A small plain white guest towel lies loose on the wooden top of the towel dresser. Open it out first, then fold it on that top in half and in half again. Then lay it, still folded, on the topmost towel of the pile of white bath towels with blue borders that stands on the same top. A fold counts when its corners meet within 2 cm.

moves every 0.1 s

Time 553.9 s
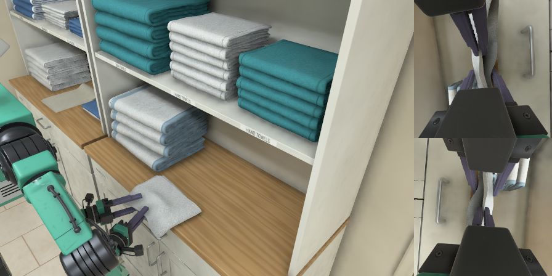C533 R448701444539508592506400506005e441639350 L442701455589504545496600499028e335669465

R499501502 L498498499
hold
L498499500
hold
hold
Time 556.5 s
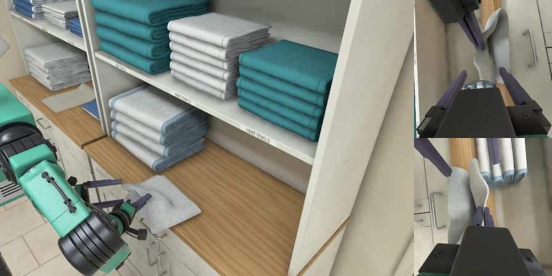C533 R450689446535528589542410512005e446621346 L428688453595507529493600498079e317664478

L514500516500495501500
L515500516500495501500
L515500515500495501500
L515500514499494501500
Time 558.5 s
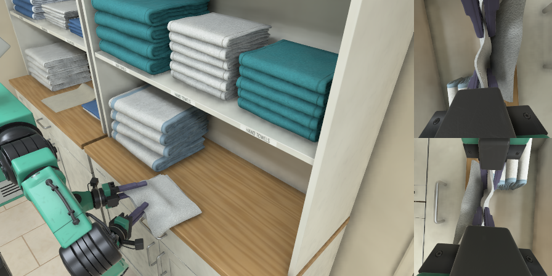C533 R448696444538517591516402512005e443631347 L445695466588509547492600496017e332668470

L498508499
L498507499
L498504500
hold
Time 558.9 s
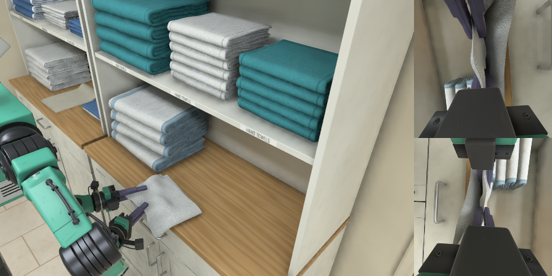C533 R448696444538517591516402512005e443631347 L445697465588509547492600496006e332668469

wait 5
R498499500
hold
hold
hold
R499497500 L499496500502500496500
R499496501 L500492500503500493500
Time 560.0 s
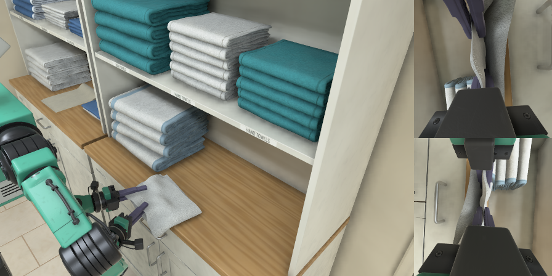C533 R448696444538517591516402512005e444631347 L444697465588507547494600497006e333668470

R500495501 L501489500504500492500
R500495501 L500488500504500492500
R499495501 L500488499504500492500
R499496501 L500488499504500492500
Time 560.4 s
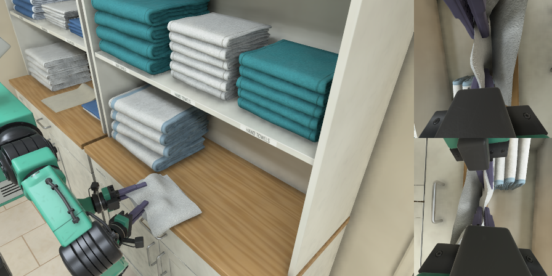C533 R448694444538517591516402512005e444629347 L445693465588495547504600502006e335668470

R499497500 L500492499503500495500
L499497500
hold
hold
hold
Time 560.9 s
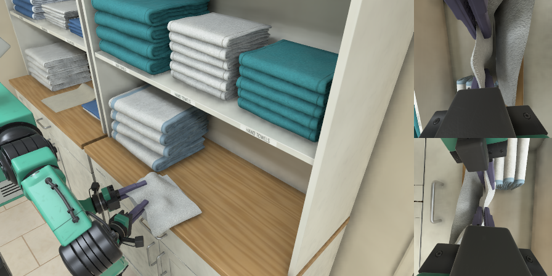C533 R448694444538517591516402511005e444629347 L445691465588491547508600505006e336668471

R499497501502500501500 L500493500501500497500
R500495502504500503500 L502487501503500494500
R501494502504500504500 L502485501503500493500
R501495502504500504500 L502486501503500494500
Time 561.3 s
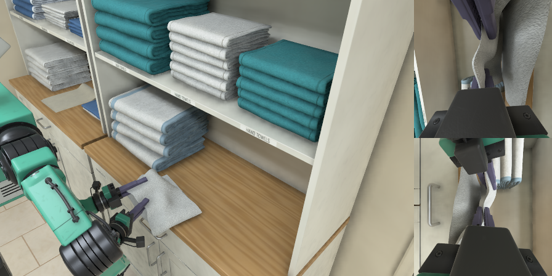C533 R449692445537514592521402507005e444629347 L446687465587484546514599508006e338667471

R501495502504501503500 L503487502503500494500
R501496502503502503500 L504489504503500494500
R502497502502503503500 L505491505502500495500
R502497502502504502500 L506492505502500495500
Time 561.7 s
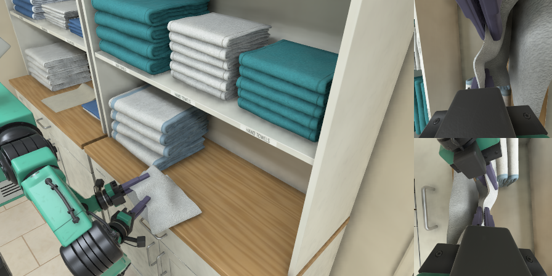C533 R450691446539511591524403501005e444630347 L449683467586477545520597511006e340667472

R502498502501506501500 L507493507
R503499502500506501500 L508495508501500497500
R503500501499506501500 L508496509501500497500
R502500501499506501500 L508496508501500497500
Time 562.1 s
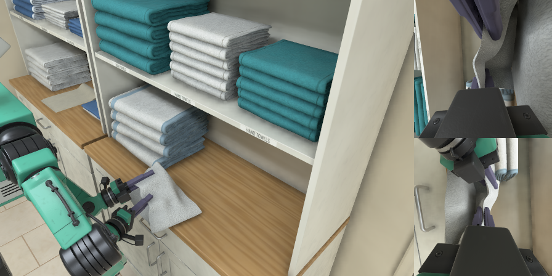C533 R452690447546510588525403498005e443632348 L453682469586474544523596512006e344666473

L505497506
R498501498499502501500 L501497504
hold
hold
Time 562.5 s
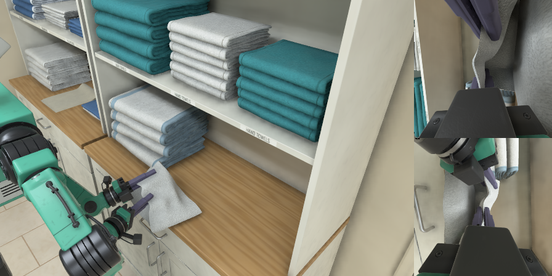C533 R452689447549510587525403497005e443633348 L454682470586473544524596513006e345666474

R498502498
R499501498500501501500 L500496503501500499500
R500499499501502502500 L503493502502501500500
R500498499502503503500 L505491501503502501500
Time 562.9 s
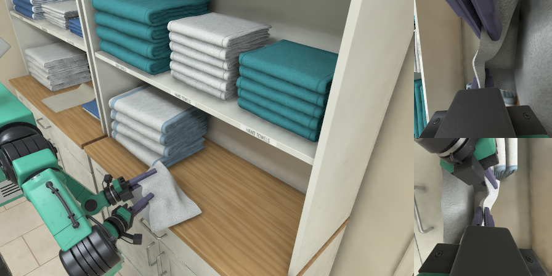C533 R453689448550509586526404495005e442634348 L455681470587474542523596514006e345666474

R501497499502504504500 L507491501504503502500
R501497499503504504500 L507491501504503502500
R501497499503504504500 L507490501504503502500
R501496499503504504500 L507490501503503502500
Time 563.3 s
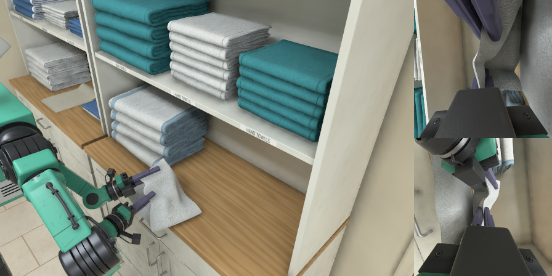C533 R454687448554507584530405489005e442635348 L458678469590476535519597518006e345665478

R501496500503504504500 L507490501503503502500
R501497500502503503500 L505492502503502502500
L502495502
L500496501501500499500
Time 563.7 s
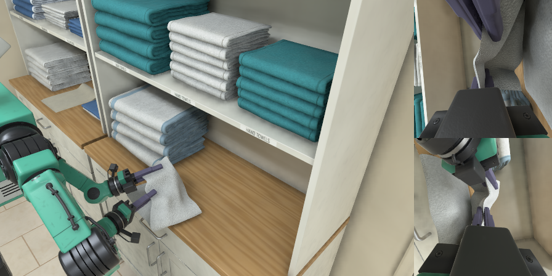C533 R455686449557506582532407485005e441636348 L460676470592477532517597520006e345664480

hold
hold
L499498502
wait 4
R499501501500502501500 L502498504500500499500
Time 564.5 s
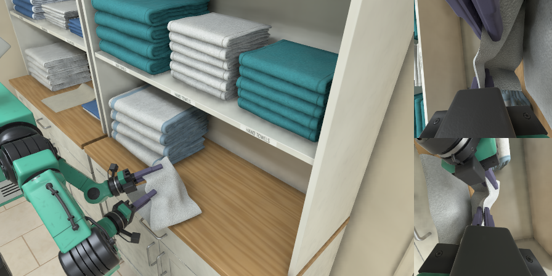C533 R455686448557506582532407485005e441636348 L460676470592477531517596520006e345664481

R501501505500503501500 L505498507500502499500
R502501507499504501500 L507497508501503499500
R502501507499504501500e500507506 L507498508501504500500
R502501506499504501500 L506498508500504500500
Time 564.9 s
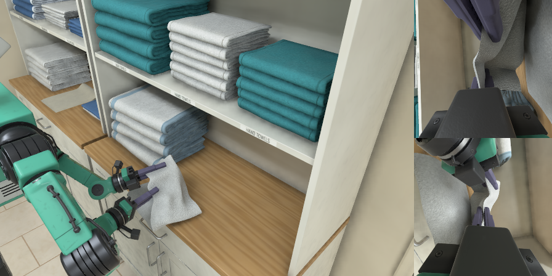C533 R457686452561506579532407483005e441639350 L463676472594477526518596519006e346662484

R501501506499504501500 L506498508500503499500
R501500505500505501500 L507497507500503499500
R501500505500504501500 L506497506500503499500
R500501503499503501500 L503498505500502499500
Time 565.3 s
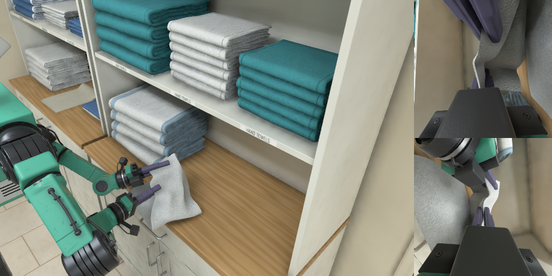C533 R458685455566506575531407481005e439643353 L466676475595477521519596518006e348660487

L501498503
R498501499
hold
hold
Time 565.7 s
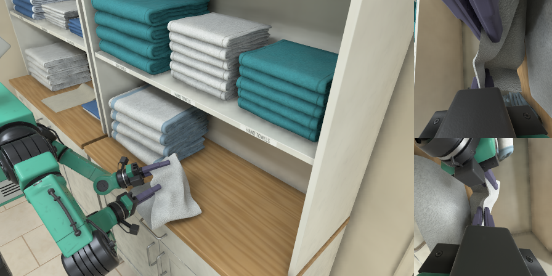C533 R458686455567507574531407481005e439643353 L466676475595477520520596518006e349660487

hold
hold
hold
hold
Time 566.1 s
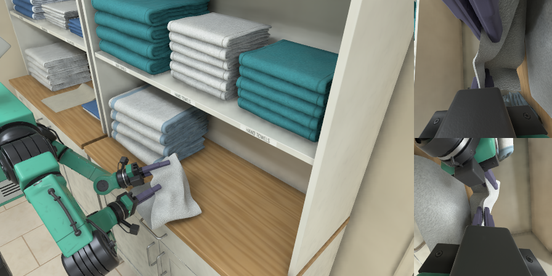C533 R458686455567507574531407481005e439643353 L466676475595477520520596518006e349660487

hold
hold
hold
R500503501498496499500 L500503504498497501500
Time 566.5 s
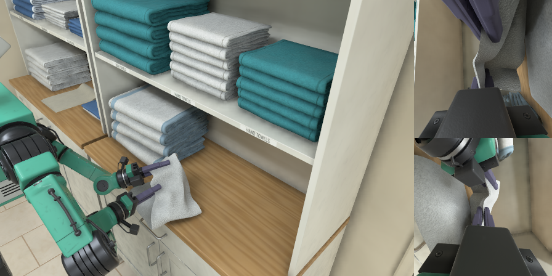C533 R458686455566507575531407481005e439643353 L466676475595477521519596518006e349660487

R502505504496493497500 L500509507496495503500
R502505503495492497500 L499511507495493504500
R500504501495493497500 L497511505496493504500
R498503500496495498500 L497507503497496503500
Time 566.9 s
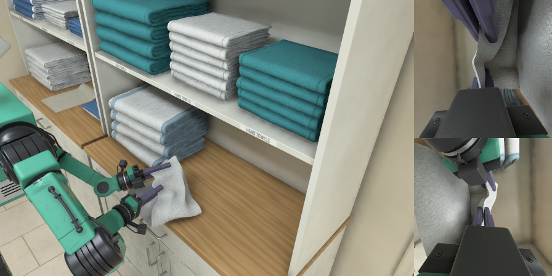C533 R460688456559509581528404490005e441640353 L466681477594484530512598513006e348662484

hold
hold
L499499501
R499500499
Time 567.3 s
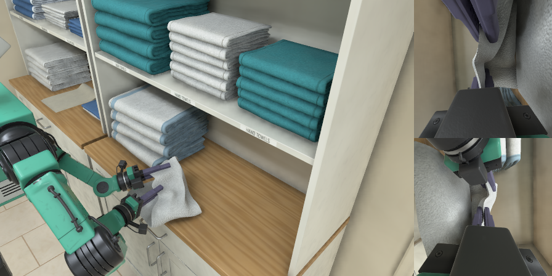C533 R459688456558509581528404491005e442640352 L466681477594485530512599512006e348662483

hold
hold
hold
hold
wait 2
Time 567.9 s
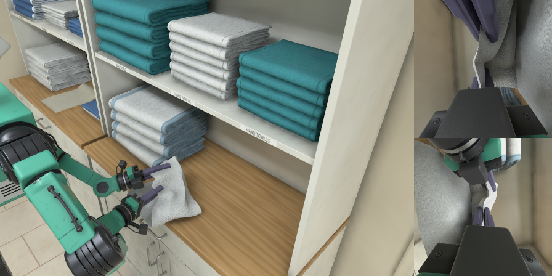C533 R460688456558509581528404491005e442640352 L466681477594485530512599512006e348662483

R492502494498496498500 L490504496498497502500
R486506489496493497500 L481510491496495504500
R482508486495492496500 L476514488495493505500
R484507487495493496500 L478515488495494504500
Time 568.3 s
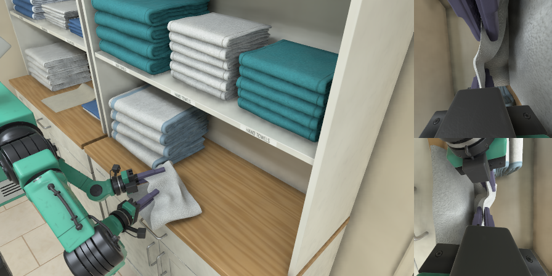C533 R455690452552511585525403497005e442637351 L460685474593491536506599508006e342665479

R490505492497495498500 L486511493497496503500
hold
hold
R499499501499500499500
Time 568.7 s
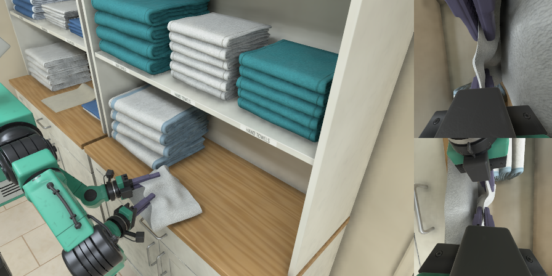C533 R453692450548512587523403501005e443635350 L456688473592494540504600506006e340666477

hold
hold
hold
hold
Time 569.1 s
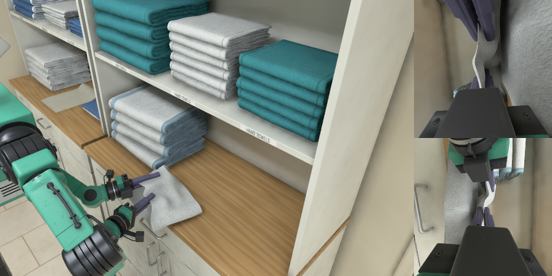C533 R453692450549512587523403501005e443635350 L456688472592494540504600506006e340666477

R493503495498496498500 L490509496497497502500
R487507490495492497500 L482519491495494504500
R485508488494491496500 L481522490494493505500
R487507489495491496500 L485519491495494505500
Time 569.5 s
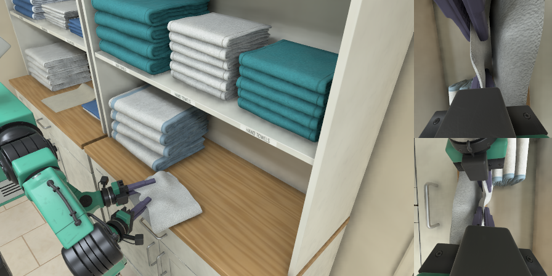C533 R449694447542515590519402508005e443633348 L451694470589500546499600501006e338667472

R492505494497494497500 L491512496497496504500
L496505500498498502500
L499501501
hold
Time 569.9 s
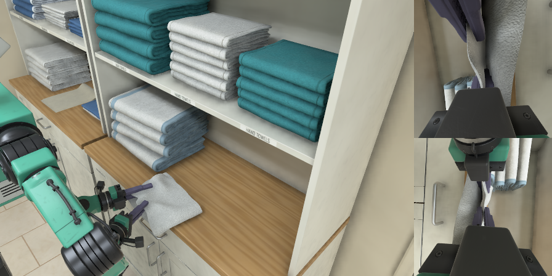C533 R447696446537517591516402511005e444631348 L449698468587505549496600498006e337668469

hold
R499499499
hold
L499500501500500501510
L499498501500500501508
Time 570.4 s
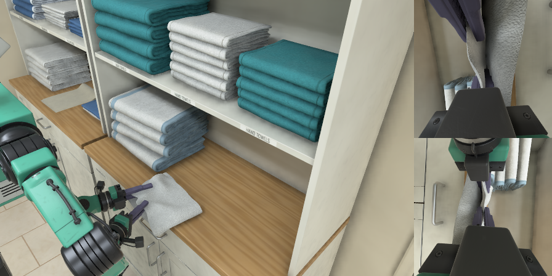C533 R448696446537517591516402511005e444631348 L449698468587505549496600498006e337668469

L499495501500500500524
L499494501
L499493501499500501519
L499495501
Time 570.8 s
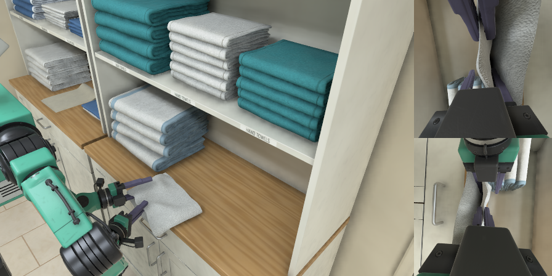C533 R447696445537517591516402511005e444631348 L449694468587505549495600497039e336668470

L498497503500501501511
L495495507500502501500
L491496513499504502511
L487494517499507502500
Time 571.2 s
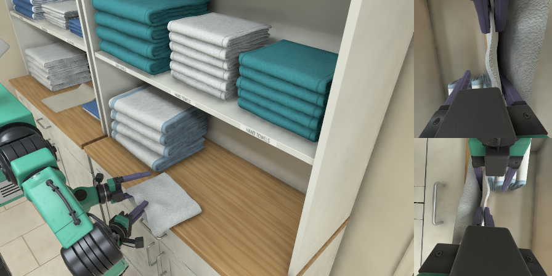C533 R447696445537517591516402511005e444631348 L448691471589507546493600497060e332667473

L485495519499510502510
L485493519499512501500
L486493518500514502511
L489491515500516502500
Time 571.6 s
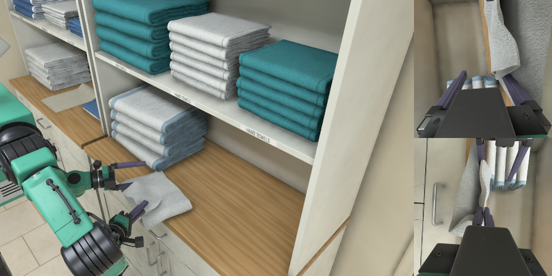C533 R447696446537517591516402511005e444631348 L442689478595511530490599496080e322661487

L492494512500514502500
L496496506500508501500
L498498501
hold
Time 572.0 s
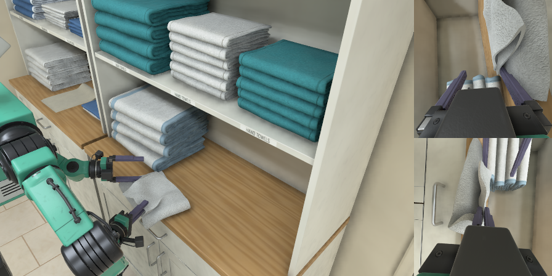C533 R447696446537517591516402511005e444631348 L440687481598513518488599497080e318655495

hold
hold
hold
R497499503499501500500 L498497502500500501500
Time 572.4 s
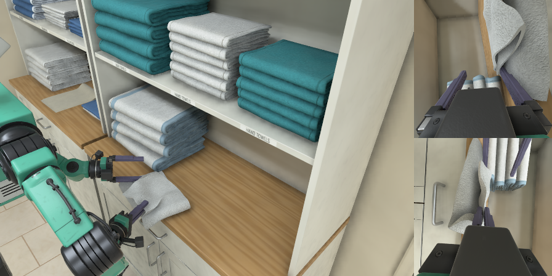C533 R447696446537517591516402512005e444631348 L440687481598513518487599498080e318655495

R495499505499502500500 L495495504
R494499508500503499500 L491496507500500501500
R493499509500503499500 L489497508
R492500510499503500500 L487499509
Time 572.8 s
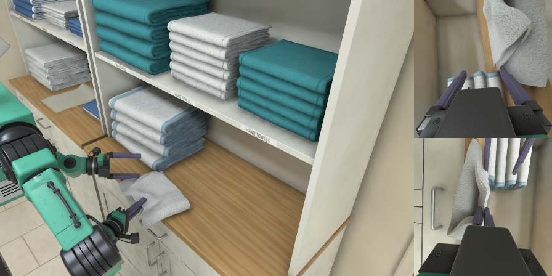C533 R445696449541517589516402511005e442635349 L437686484597514518486599498080e315653497

R492500510499503500500 L486499508
R493499510500504500500 L486499508
R493499509500503500500 L486499507
R494500507500502500500 L485499506
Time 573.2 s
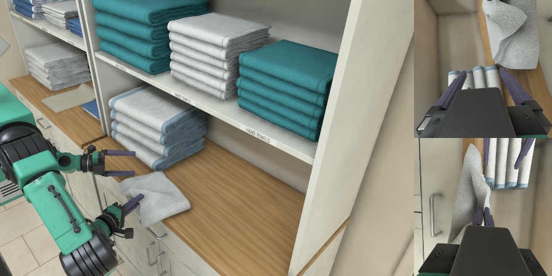C533 R442695453546517587517402510005e440640351 L431686488597514518486599498080e311649499

R496500505500502500500 L486500505
R497499503 L491500503
hold
hold
hold
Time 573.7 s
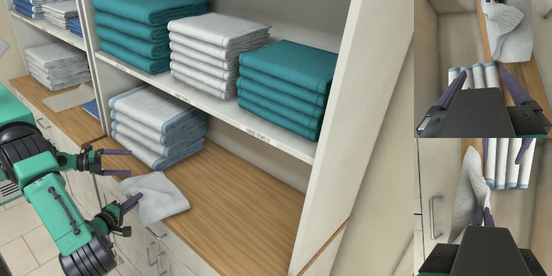C533 R442695455547517587517402510005e439642351 L428686489597514518486599498080e309646500

hold
hold
L499499499
hold
L500499499
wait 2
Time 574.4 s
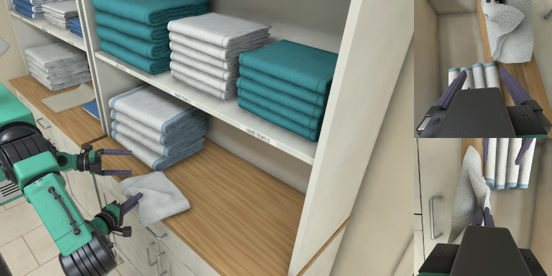C533 R442695455547517587517402510005e439642351 L428686489597514518486599498080e309646500

R500497500504500504500
R501494501508500508500
R502493501510500509500
R503493501510500509500
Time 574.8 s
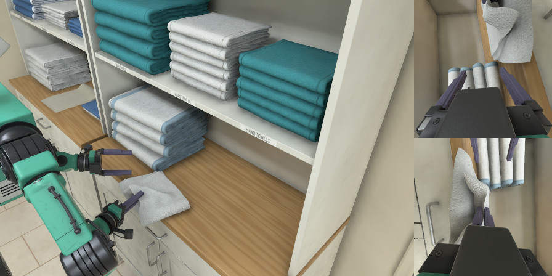C533 R442693455545512588528404499005e440641351 L428686489597514518486599498080e309646500

R503493501511500510500
R503493501511500510500
R502493500511500510500
R502493500510500509500
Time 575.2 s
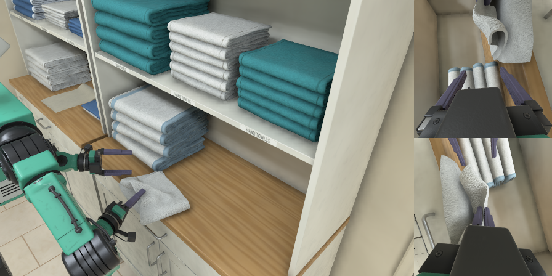C533 R444691455544505590542410485005e440641352 L428686489597514518486599498080e309646500

R501496500506500505500
R500498500502500502500
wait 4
R499499499
hold
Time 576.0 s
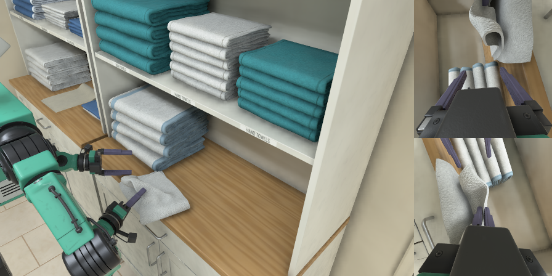C533 R444690455544504590544412482005e441641352 L428686489597514518486599498080e309646500

hold
hold
R498502498499500498500
R496504497496500496500
R495506497494500494500
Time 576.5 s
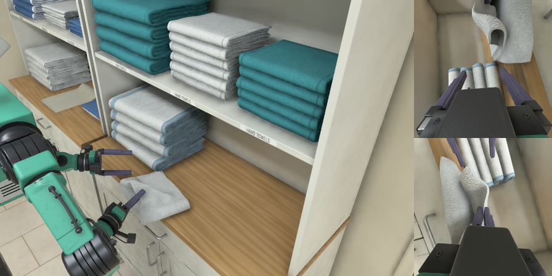C533 R443692455544506590541410486005e440641352 L428686489597514518486599498080e309646500

R494507497493500493500
R493508496492500492500
R493508496491500492500
R494507497492500493500
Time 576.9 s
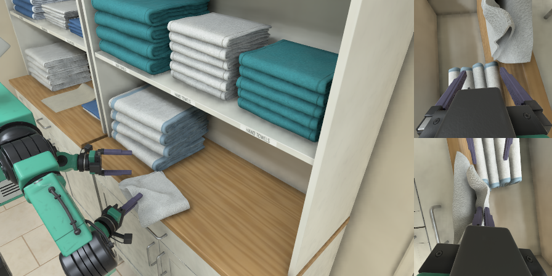C533 R441695453545511589530405496005e439642352 L428686489597514518486599498080e309646500

R495506497494500495500
R497504498496500497500
hold
hold
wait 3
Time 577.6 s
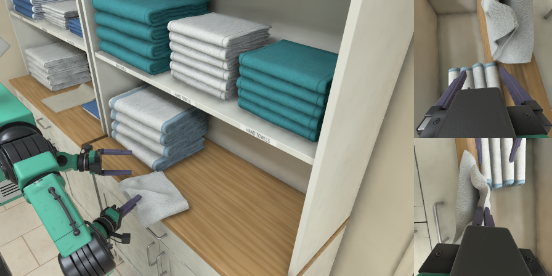C533 R440696453546513588527404500005e438643351 L428686489597514518486599498080e309646500

L508492492499498507483e502505496
L517485484497497513468e506513491
L522486479496498516500e517517492
L525491478497499516481
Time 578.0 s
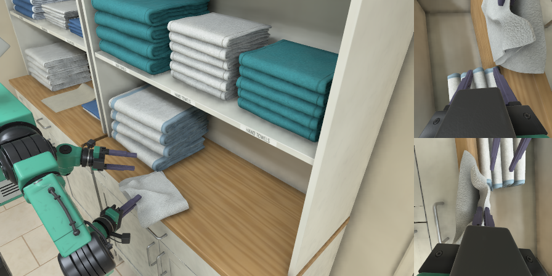C533 R440696453546513588527404500005e438643351 L434681484594529519472596493048e312651498

L527496478497500517500
L529498479497501517489
L530500479497501517500
L530502479497501517489
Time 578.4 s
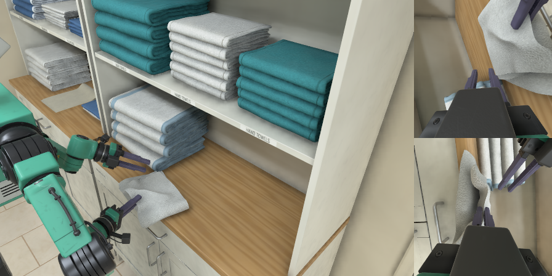C533 R440696453546513588527404500005e438643351 L447681475584551517450586490026e332656498

L530504480497502515500
L530507481497502514494
L528510482498502512500
L527513482498502511492
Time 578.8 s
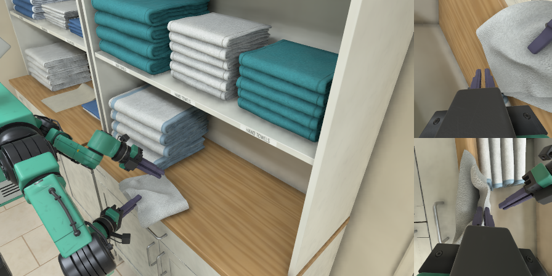C533 R440696453546513588527404500005e438643351 L461684467572568513433573489008e353655493

L525519484498502508500
L522523487499502505500
L513522493
L504518498
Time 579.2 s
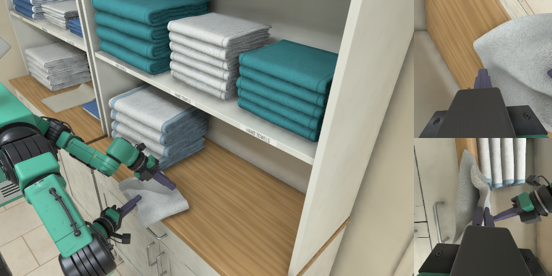C533 R441696453546513588527404500005e438643351 L470693461566575510426566490000e364653486

L498515501
R498500500500500500510 L497512501
R499499500500500500507 L498507501
R500496500500500500509
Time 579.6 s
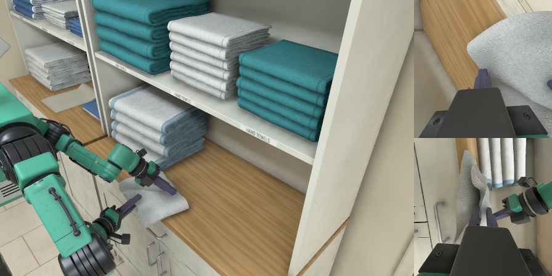C533 R440696453546513588527404500015e438643351 L470698461566574510427567489000e363655485

R501495500
R500495500500500500508
R499496499
R497497497
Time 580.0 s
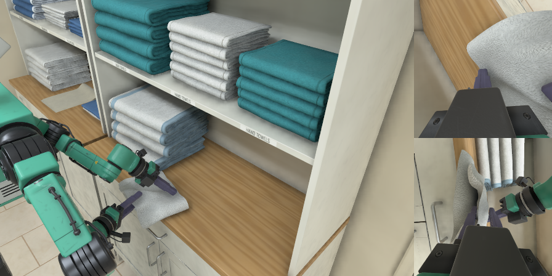C533 R441695453546513588527404500029e439641351 L470698461566574510427567490000e363655485

R494498491
R491497484
R487496477
R486496475
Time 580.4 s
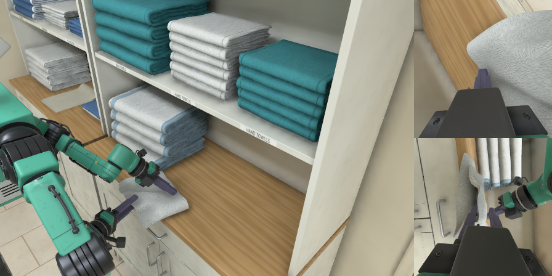C533 R437694446546513588527404500029e439638348 L470698461566574510427567490000e363655485

R490497484
R496498494
hold
hold
